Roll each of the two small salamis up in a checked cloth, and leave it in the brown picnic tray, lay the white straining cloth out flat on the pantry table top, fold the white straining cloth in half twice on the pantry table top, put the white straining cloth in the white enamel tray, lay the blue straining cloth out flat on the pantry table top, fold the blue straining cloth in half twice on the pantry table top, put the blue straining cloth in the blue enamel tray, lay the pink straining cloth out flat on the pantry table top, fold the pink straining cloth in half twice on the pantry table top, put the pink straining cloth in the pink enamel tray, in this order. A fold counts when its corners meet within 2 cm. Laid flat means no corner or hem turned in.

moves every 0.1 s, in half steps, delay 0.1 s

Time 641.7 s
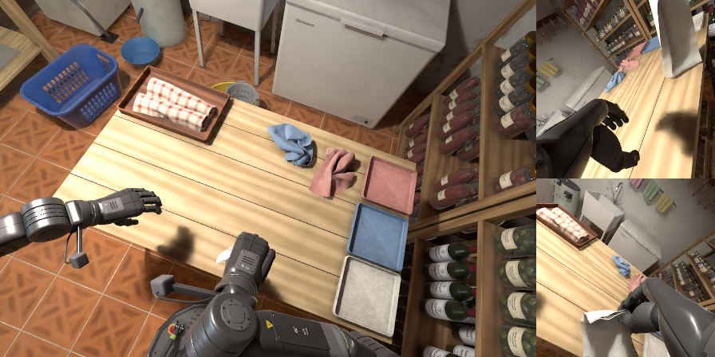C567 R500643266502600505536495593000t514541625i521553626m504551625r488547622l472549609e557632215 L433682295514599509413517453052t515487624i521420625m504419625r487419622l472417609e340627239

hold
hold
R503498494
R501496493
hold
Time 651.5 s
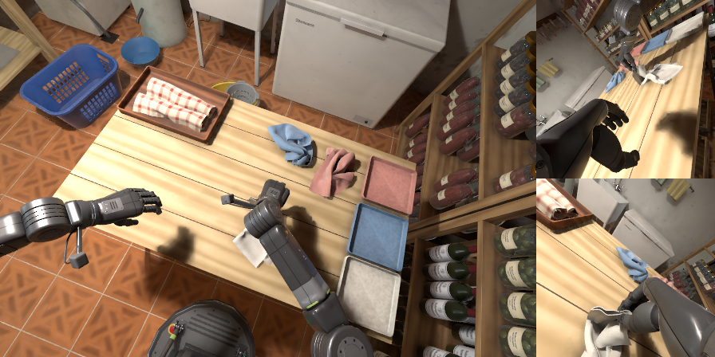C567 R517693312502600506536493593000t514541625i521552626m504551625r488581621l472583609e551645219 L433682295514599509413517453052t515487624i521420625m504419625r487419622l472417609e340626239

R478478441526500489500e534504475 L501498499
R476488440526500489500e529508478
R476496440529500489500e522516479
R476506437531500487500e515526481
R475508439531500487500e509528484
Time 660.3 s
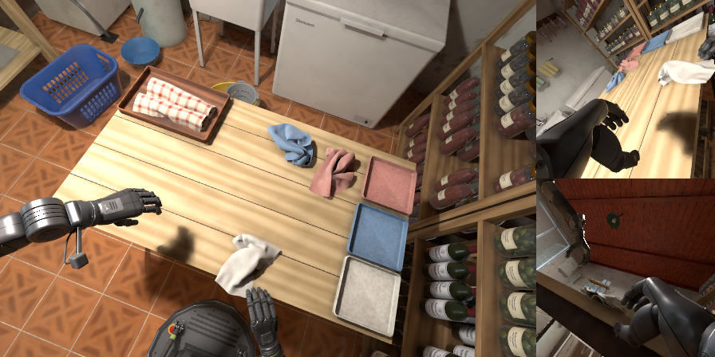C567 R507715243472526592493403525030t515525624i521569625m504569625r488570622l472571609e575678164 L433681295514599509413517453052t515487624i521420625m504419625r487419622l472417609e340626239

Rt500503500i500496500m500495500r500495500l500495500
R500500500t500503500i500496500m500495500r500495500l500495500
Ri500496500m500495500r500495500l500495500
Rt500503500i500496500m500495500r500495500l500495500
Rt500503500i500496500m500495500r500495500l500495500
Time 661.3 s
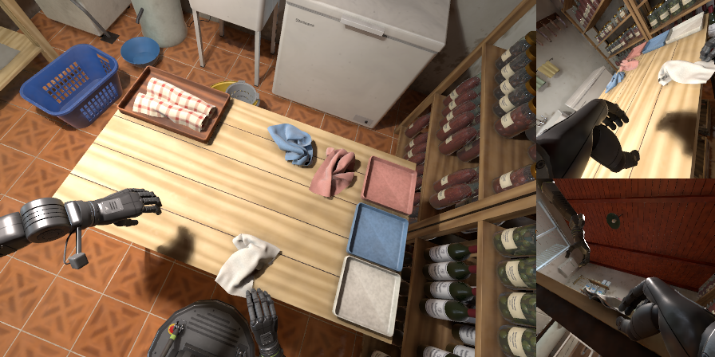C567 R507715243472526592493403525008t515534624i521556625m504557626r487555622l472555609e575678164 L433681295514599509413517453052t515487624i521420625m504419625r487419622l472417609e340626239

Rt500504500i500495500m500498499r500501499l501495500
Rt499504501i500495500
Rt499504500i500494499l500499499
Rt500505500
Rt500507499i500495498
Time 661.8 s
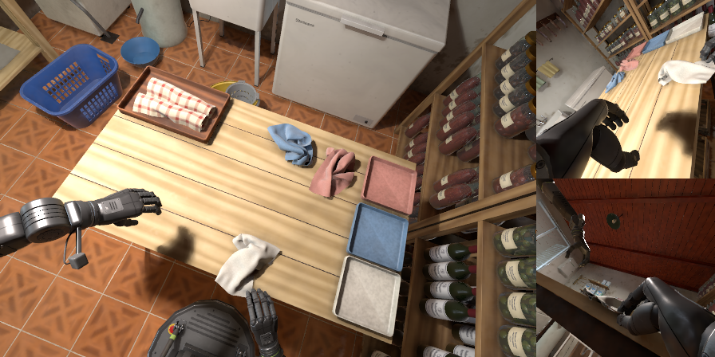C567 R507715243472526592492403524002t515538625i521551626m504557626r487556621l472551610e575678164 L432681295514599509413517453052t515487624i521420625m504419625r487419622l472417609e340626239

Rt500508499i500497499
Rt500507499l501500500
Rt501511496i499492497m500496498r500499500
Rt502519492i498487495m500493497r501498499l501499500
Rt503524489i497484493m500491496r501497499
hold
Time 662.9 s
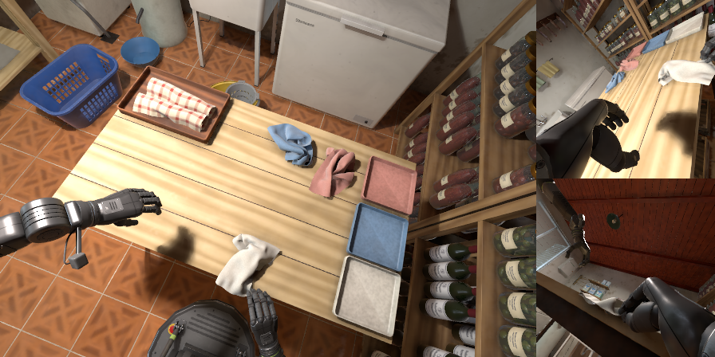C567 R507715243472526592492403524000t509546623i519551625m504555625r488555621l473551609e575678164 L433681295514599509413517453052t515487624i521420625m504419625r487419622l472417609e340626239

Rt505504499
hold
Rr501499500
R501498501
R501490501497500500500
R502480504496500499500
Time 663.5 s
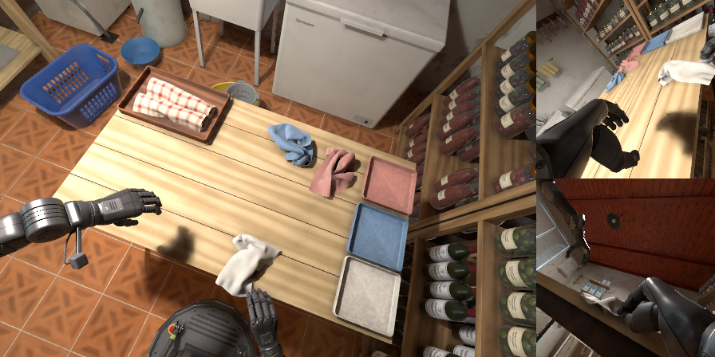C567 R507715243472526592492403525000t511545623i521549625m504555625r488555622l473551609e575678164 L433681295514599509413517453052t515487624i521420625m504419625r487419622l472417609e340626239

R503472506493500499500
R505468510489502498500t505507498i499494498m500497499
R506468514486506498500t505508498r500499500
R506468517484508496500
R508470518483508495500
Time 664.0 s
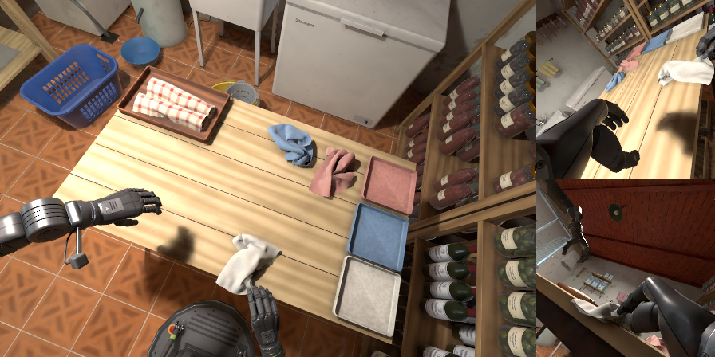C567 R508709246475535590491406534000t511545623i522549625m504555626r488554621l473550609e579673162 L433681295514599509413517453052t515487624i521420625m504419625r487419622l472417609e340626239

R508468518481508496500t505508497i499493497e514472499
R506468520481508496500r500499500
R505470518481508496500
R506472517481508494500
R508472515483508495500
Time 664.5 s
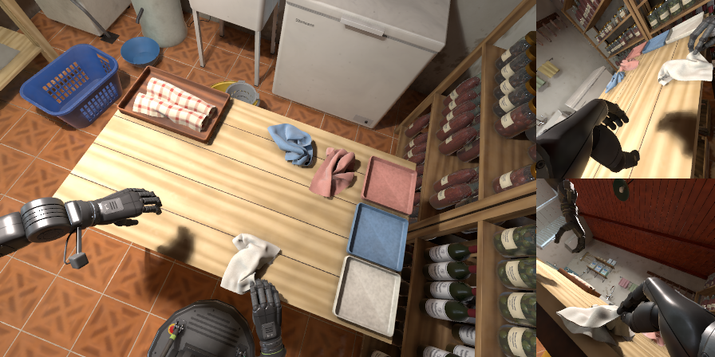C567 R510702250483550585491414550000t511546623i522550625m504555626r488553621l473550609e582667161 L433682295514599509413517453052t515487624i521420625m504419625r487419622l472417609e340626239

R505478513489506498500r500499500
R503486508493504499500
hold
hold
hold
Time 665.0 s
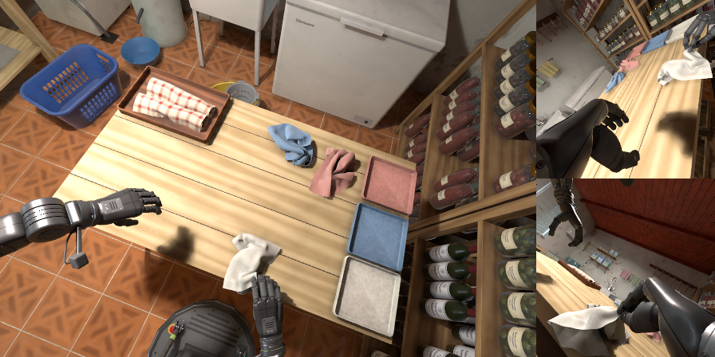C567 R510698253487557581491418557000t511546623i522550625m504555626r488552621l473550609e583664162 L433682295514599509413517453052t515487624i521420625m504419625r487419622l472417609e340626239

Rr500499500
hold
R505486507494502500500
R511470518487504499500
R515450531480506498500
R518438536474508498500r500499500e513444531
R517432538472510498500t505509497i498492497m500496498e512432541
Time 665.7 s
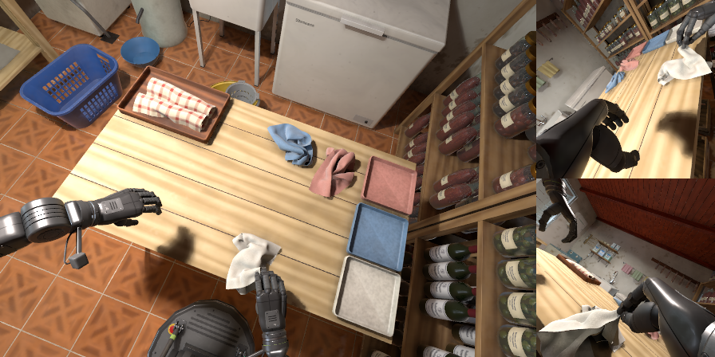C567 R513692257490565575493424565000t511546623i522550625m504555626r488551621l473550609e584659164 L433681295514599509413517453052t515487624i521420625m504419625r487419622l472417609e340626239

R519430539472510498500t505508497
R519430539472508498500
R519430539470510497500t505510496i499491496r500499499
R519432539470510497500t506513495i499489496m500495498
R519430539472510498500t506515494i499488495e489416541
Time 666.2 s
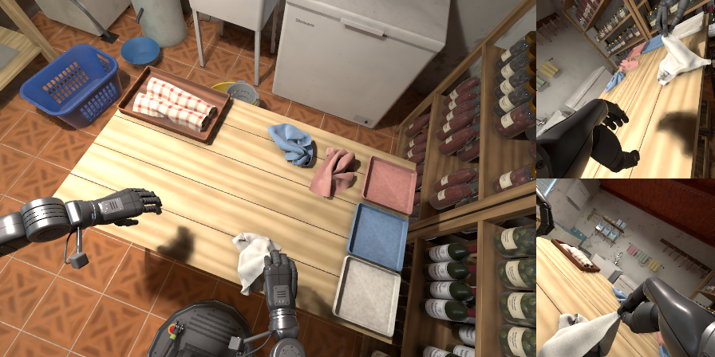C567 R518675267497582557497443582000t511546623i521550625m504555625r488549621l473550609e586642174 L433682295514599509413517453052t515487624i521420625m504419625r487419622l472417609e340626239

R517430535473510500500t506517493i498487495m501494497l500499500e487418534
R515428528476508500500t506519492i498486494m501494497e487426526 Le499504499
R512426519483506501500t506517493i498487495e488440516
R509426511489506500500m500496498e489446509
R506418508492506500500t507510497i502491497m500497499r500501500
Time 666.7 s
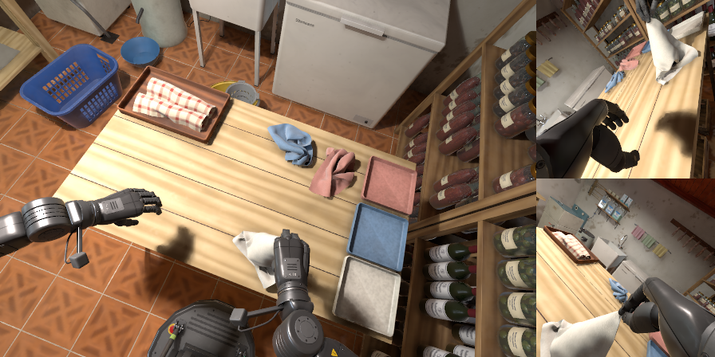C567 R522657274501592540503460592000t509546622i518550625m504553625r488549620l473549609e583623182 L433682295514599508413517453052t515487624i521420625m504419625r487419622l472417609e340626239

R506422505490508502500t507507498i502492497m501498499r500501501
R506418505490508502500
R507420507490506502500
R506420508492506500500
R506422508492506500500e479456511
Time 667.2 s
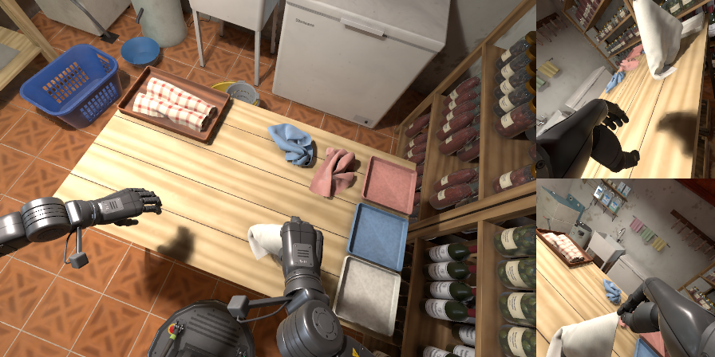C567 R523637276502595532509468594000t511545623i521548625m504555626r488550621l473549609e579611184 L433682295514599509413517453052t515487624i521420625m504419625r487419622l472417609e340626239

R507420507492506500500e476450508
R509422505492506500500
R510422504492506500500
R509422505492506500500
R509420508492506500500
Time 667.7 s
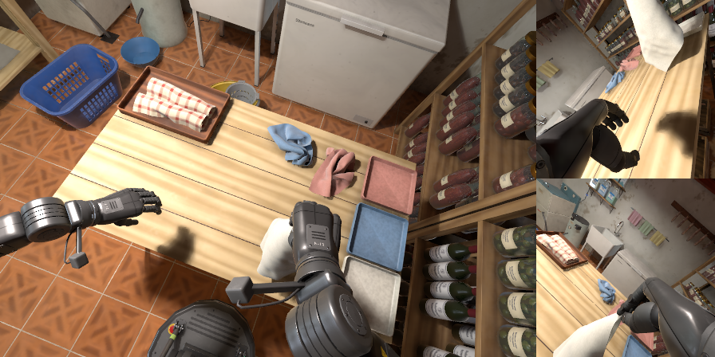C567 R525618278503597524514476596000t511545623i521548625m504555625r488550621l473549609e574600187 L433682295514599509413517453052t515487624i521420625m504419625r487419622l472417609e340626239

R507422510492506500500
R507438507493506502500
R506456503494504500500
R504476498
hold
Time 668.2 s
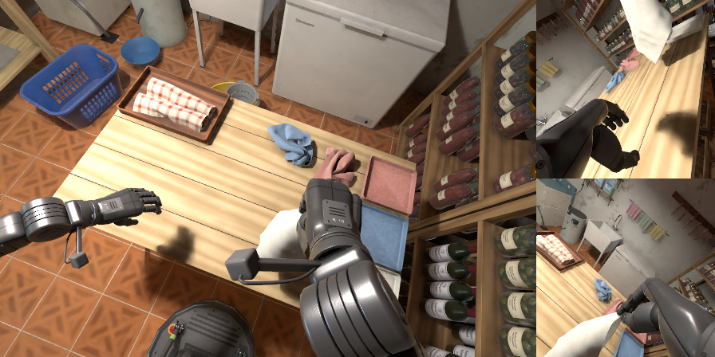C567 R526603280503599517518483597000t511545623i521548625m504554625r488550621l473549609e566592191 L432682295514599509413517453052t515487624i521420625m504419625r487419622l472417609e340626239

hold
R503498497
hold
hold
hold
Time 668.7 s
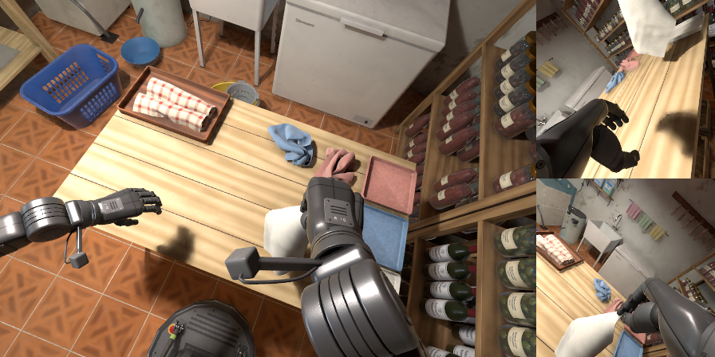C567 R526602280503599517518483597000t511545623i521548625m504555625r488550621l473549609e566591191 L433682295514599509413517453052t515487624i521420625m504419625r487419622l472417609e340626239

hold
hold
hold
hold
hold
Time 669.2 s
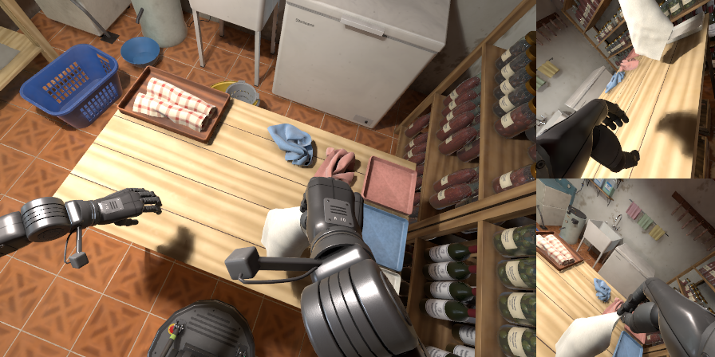C567 R526602280503598517518483597000t511545623i521548625m504555625r488550621l473549609e566591191 L433682295514599509413517453052t515487624i521420625m504419625r487419622l472417609e340626239

hold
hold
hold
hold
hold
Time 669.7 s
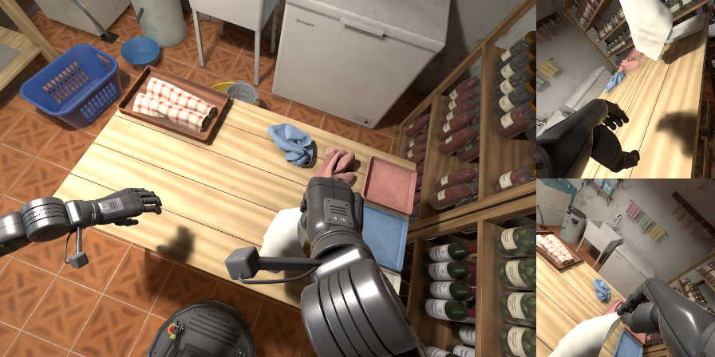C567 R526602280503598517518483597000t511545623i521548625m504555625r488550621l473549609e566591191 L433682295514599509413517453052t515487624i521420625m504419625r487419622l472417609e340626239

hold
hold
hold
hold
hold
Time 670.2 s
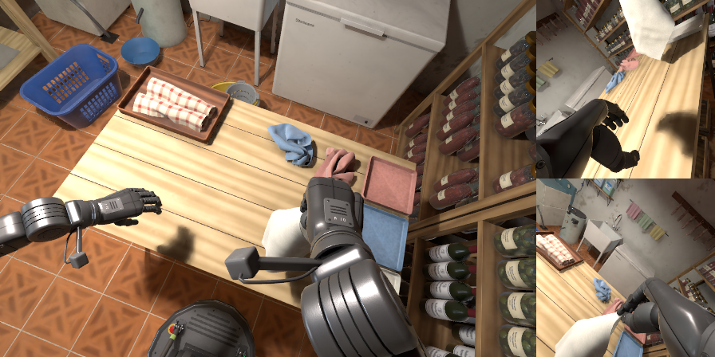C567 R526602280503598517518483597000t511545623i521548625m504555625r488550621l473549609e566591191 L433682295514599509413517453052t515487624i521420625m504419625r487419622l472417609e340626239

hold
hold
hold
hold
hold
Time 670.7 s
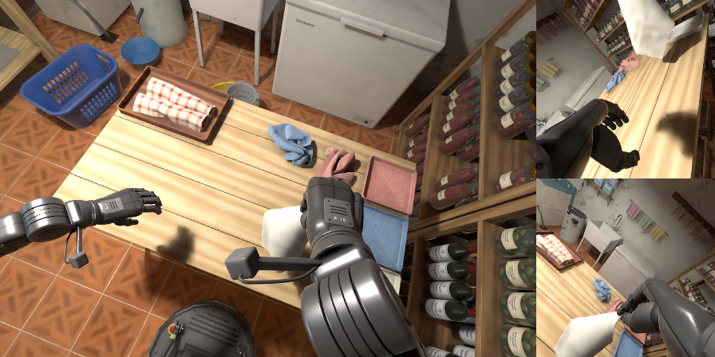C567 R526602280503598517518483597000t511545623i521548625m504555625r488550621l473549609e566591191 L433682295514599509413517453052t515487624i521420625m504419625r487419622l472417609e340626239

hold
hold
hold
hold
hold
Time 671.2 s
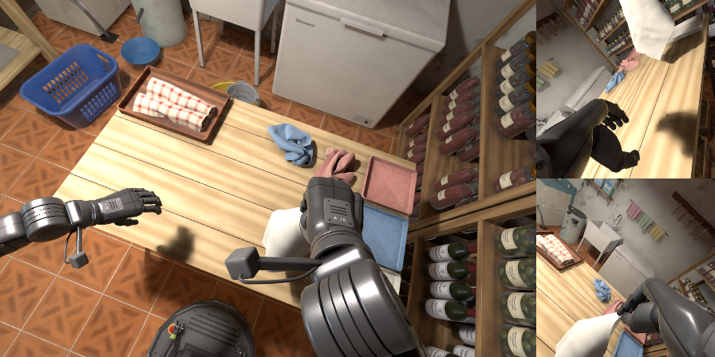C567 R526602280503598517518483597000t511545623i521548625m504555625r488550621l473549609e566591191 L433682295514599509413517453052t515487624i521420625m504419625r487419622l472417609e340626239

hold
hold
hold
hold
hold
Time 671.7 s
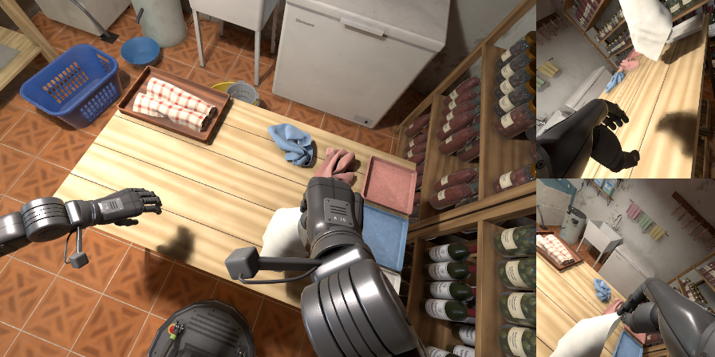C567 R526602280503598517518483597000t511545623i521548625m504555625r488550621l473549609e566591191 L433682295514599509413517453052t515487624i521420625m504419625r487419622l472417609e340626239

hold
hold
hold
hold
hold
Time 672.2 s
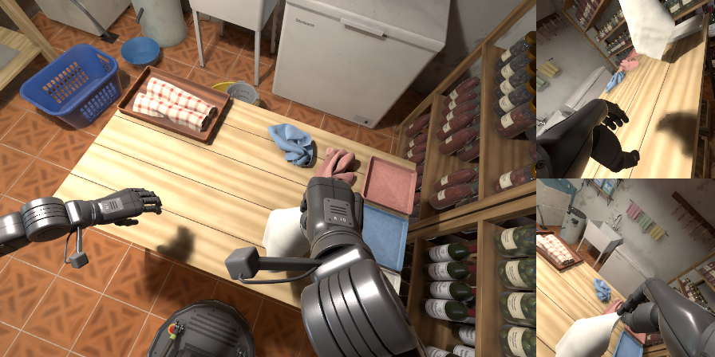C567 R526602280503598517518483597000t511545623i521548625m504555625r488550621l473549609e566591191 L433682295514599509413517453052t515487624i521420625m504419625r487419622l472417609e340626239

hold
hold
hold
hold
hold
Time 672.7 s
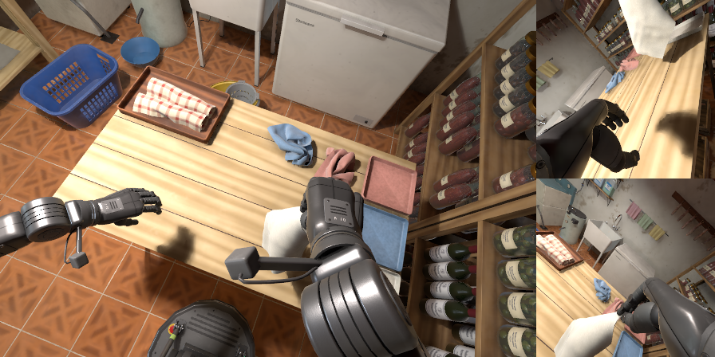C567 R526602280503598517518483597000t511545623i521548625m504555625r488550621l473549609e566591191 L433682295514599509413517453052t515487624i521420625m504419625r487419622l472417609e340626239

hold
hold
hold
hold
hold
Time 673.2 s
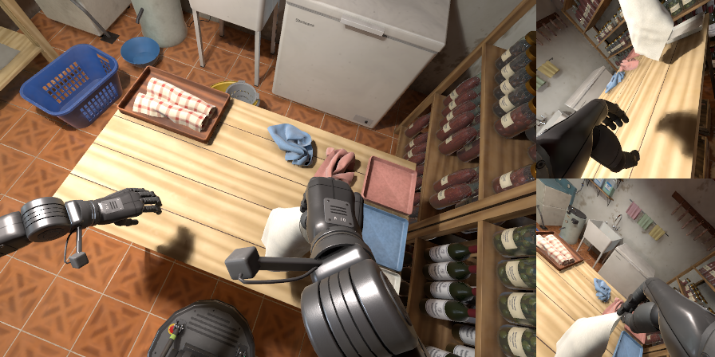C567 R526602280503598517518483597000t511545623i521548625m504555625r488550621l473549609e566591191 L433682295514599509413517453052t515487624i521420625m504419625r487419622l472417609e340626239

hold
hold
hold
hold
hold
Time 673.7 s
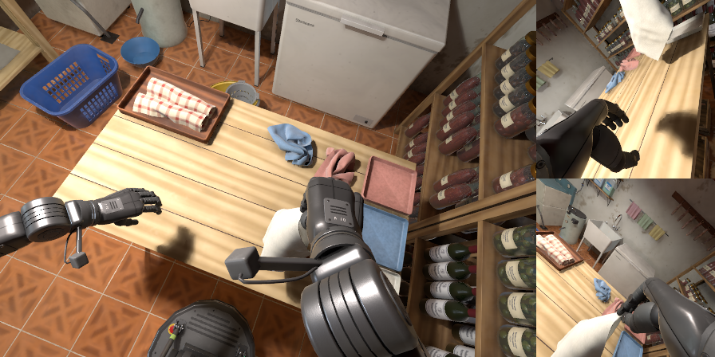C567 R526602280503598517518483597000t511545623i521548625m504555625r488550621l473549609e566591191 L433682295514599509413517453052t515487624i521420625m504419625r487419622l472417609e340626239

hold
hold
hold
hold
hold
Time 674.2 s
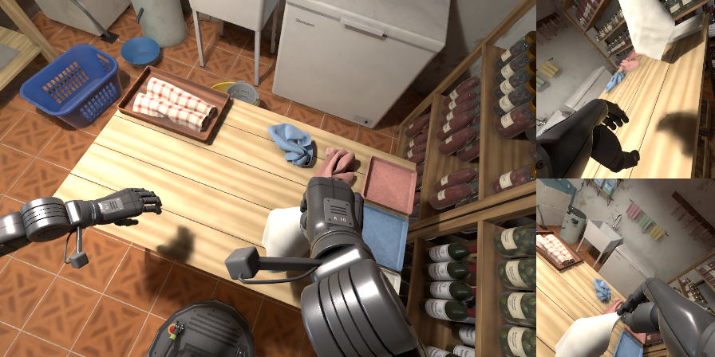C567 R526602280503598517518483597000t511545623i521548625m504555625r488550621l473549609e566591191 L433682295514599509413517453052t515487624i521420625m504419625r487419622l472417609e340626239

hold
hold
hold
hold
hold
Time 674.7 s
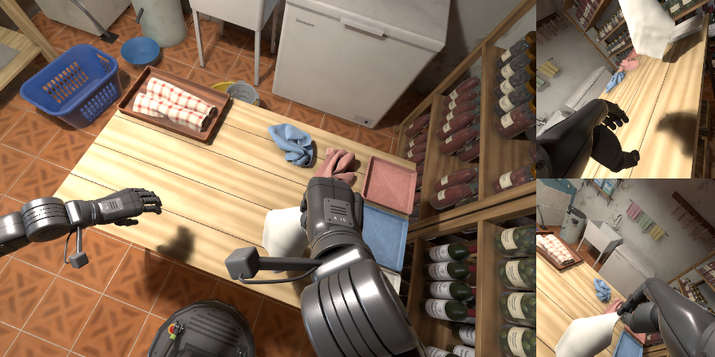C567 R526602280503598517518483597000t511545623i521548625m504555625r488550621l473549609e566591191 L433682295514599509413517453052t515487624i521420625m504419625r487419622l472417609e340626239

hold
R503498497500494494500 L504496498494498497500t500497500i500503500m500503500r500503500l500503500
R501498496500486489500 L504494498490498493500t500495500i500505500m500505500r500505500l500504500
R500498497499476483500e500496497 L506492500486496492500r500505500l500504500
R500498497498472479500 L507492498483496489500t500496500i500505500m500504500r500505500l500504500
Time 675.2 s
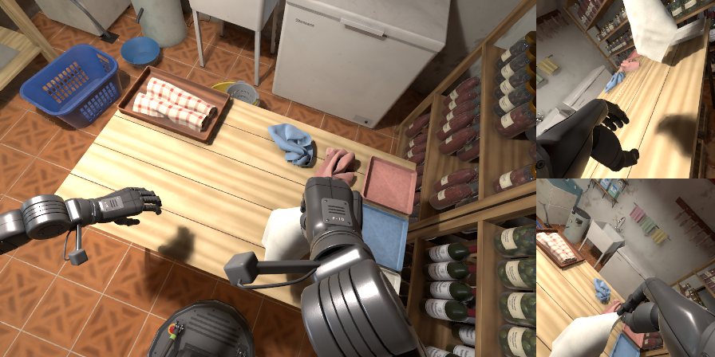C567 R526602280508598517511482598000t511545623i521548625m504555625r488550621l473549609e566591191 L433681295517598504414517451045t515484624i521424625m504423625r487422622l472420609e340626240

R500496497498470476500 L508492500480494489500t500496500i500505500m500504500r500505500l500504500
R500498497499468475500 L508492500480494489500m500504500l500504500
R503498497500468476500 L508492500481494488500t499500500i501500500m500499500
R503498497499468477500 L508492500481496488500t500494499i500503499m500501500
R501498496498468476500 L508492500481494488500t500499500i500500501
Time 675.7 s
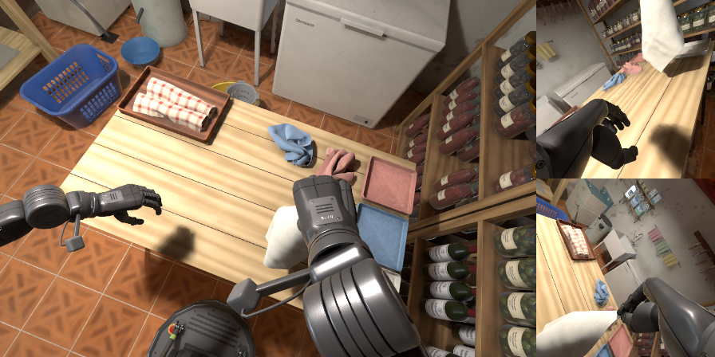C567 R527602280523595520480485597000t510545623i521548625m504555625r488550621l473549609e566591191 L435680295527596488419516444037t515480624i521428625m504427625r487428622l473426609e341627241

R501498496498470476500 L508492500480494489500t501496500i500502500m500501500
R501498496498470476500 L508492500480494489500t501490498i500505499m500503499
R500498497498470476500 L507492501481494488500t500500501i500499500m500501501
R500500497498468476500 L508492500481494488500
R501500496499468477500e501500499 L507494498480496489500t499506501m500499501
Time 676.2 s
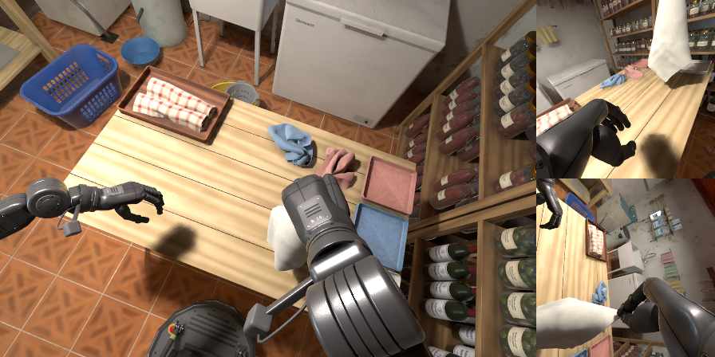C567 R527602280537589526452494588000t510545623i521547625m504555625r488550621l473549609e566592192 L437678295538589473423514437028t515473624i521431625m504429625r487428622l473426609e343628243

R503498494499468477500 L510492498481496488500i500499500
R503496494499470477500 L510492498480494487500
R503500494498470476500 L511492497480494487500
R501500496499470475500 L513494498480496484500
R501498496498468476500 L514494497480496484500e507506510
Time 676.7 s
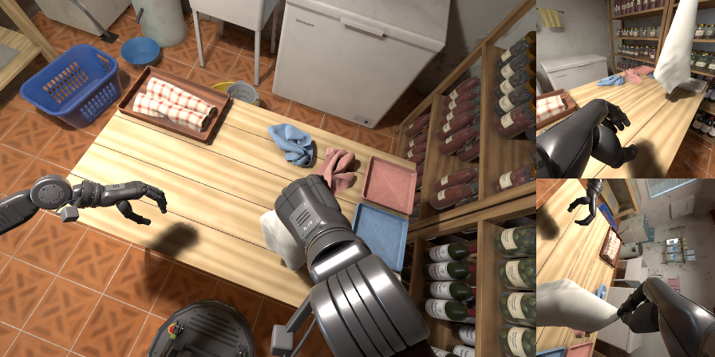C567 R528602280547581537430508571000t510545623i521547624m504555625r488550621l473549609e566593192 L440676295548578460427510432034t515478624i521429625m504428626r487428622l473426609e344630245

R503498494498468476500 L515492495480496484500
R504498496498468476500 L517490496481496482500
R504498496499470477500e501496499 L517492496481496482500e504524504
R504500496499470477500 L515494495480494484500e506528505
R504498496498470476500 L514494497480494484500e504526504
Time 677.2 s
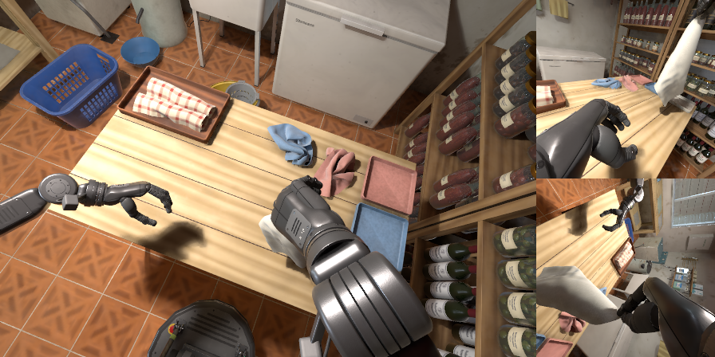C567 R528602281551571549417526549000t510546623i521547624m504555626r488550621l473549609e566594193 L444674294561561449431508428034t515478624i521429625m504428626r487428622l473426609e346633246

R504500496498468476500 L515492495480496484500e504532501
R504498496498468476500 L517492496480496484500e506532503
R505498494499470475500 L517492496480496484500e507528504
R505502494498470476500 L517496494481496482500e507528504
R504496496499470477500 L515492495481496482500e504532498
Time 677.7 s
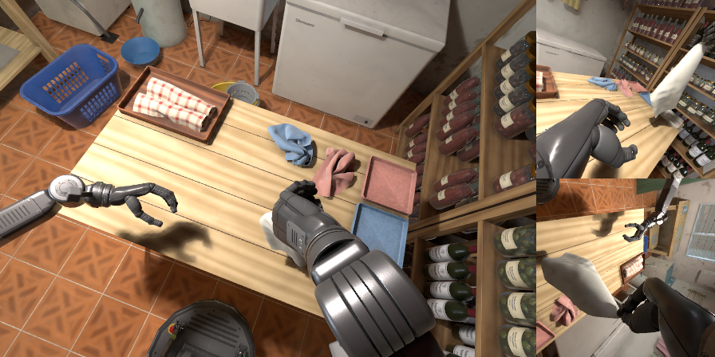C567 R529602281550561562414545525000t510546623i521547624m504555626r488550621l473549609e566594193 L449672294570542442435504424034t515478624i521429625m504428626r487428622l473426609e347641247

R506498497499468477500 L515494495480494484500e506532500
R506500497498468476500 L520494494481496482500e508538500
R507498495498470476500 L522494493484496482500e510548495
R506498497499470475500 L524496492485498484500e511550494
R506500497499468475500 L522496491485498484500e513548495
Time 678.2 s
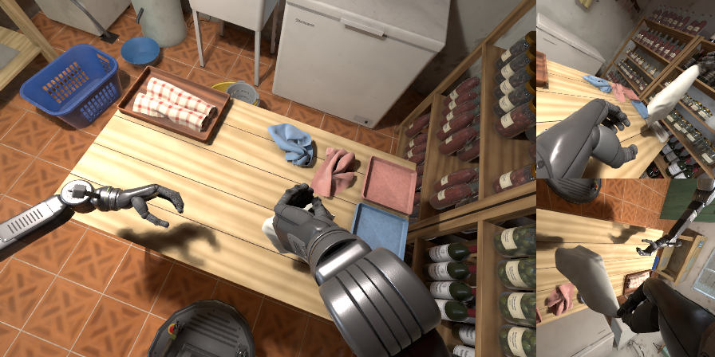C567 R530601281543552574422563501000t510546623i521547624m504555626r488550621l473549609e566594194 L453670293577521440438501421034t515478624i521429625m504428626r487428622l473426609e349650247

R506498497498468476500 L524494492487498482500e514548494
R506498497498470476500 L524494492487496482500e515550492
R506498497498470476500 L524494492487496482500e517550491
R507498498499468475500 L525496491485498481500e519550491
R507496498498468476500 L527496492485498481500e522550491
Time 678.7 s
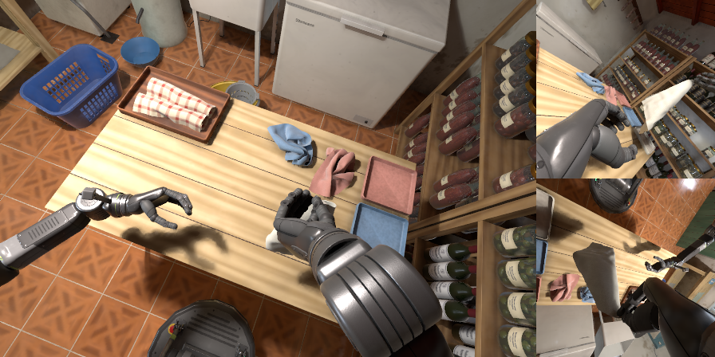C567 R530601282531545584440578480000t510546623i521547624m504555626r488550621l473549609e566595194 L459669291580501440440501420034t515478624i521429625m504428626r487428622l473426609e352662245

R508496497498470476500 L525496493487496482500e524548489
R506498497498470476500 L524494492487496482500e524548486
R506498497499470475500 L525494491487498482500e526550486
R507498498499470475500 L525494491487498482500e529552486
R507496498499470477500 L524496492488498483500e529550483
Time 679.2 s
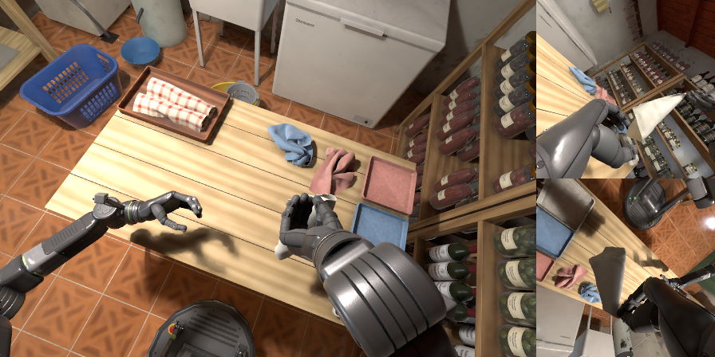C567 R531601282518542589464587467000t510546622i521546624m504556626r488550621l473549609e566594194 L465668290580483443442501419034t515478624i521429625m504428626r487428622l473426609e358675242

R504496498499476483500 L520494494490498488500e525540485
R503496497500484489500 L513496495493498490500e519526488
L507496495e510514493
R500498497500498497500
R500500497
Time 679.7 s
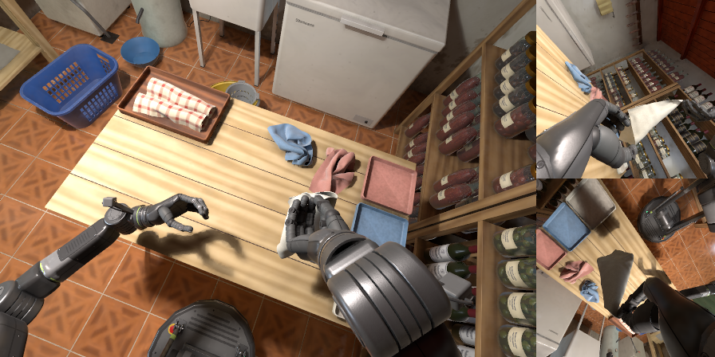C567 R532600282507541591482590461000t510546622i521546624m504556626r488550621l473549609e566594194 L469667289579470446443500418034t515478624i521429625m504428626r487428622l473426609e364683239

hold
hold
hold
hold
R500496494 L500496494
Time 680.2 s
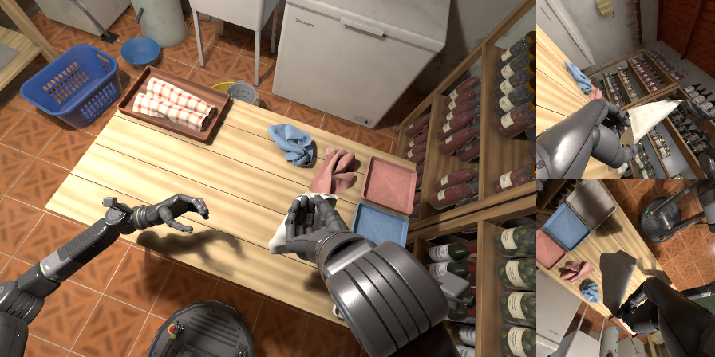C567 R532601282507541591483590461000t510546622i521546624m504556626r488550621l473549609e566594194 L469667289579470446443500418034t515478624i521429625m504428626r487428622l473426609e364683239

L498496493
hold
hold
hold
hold
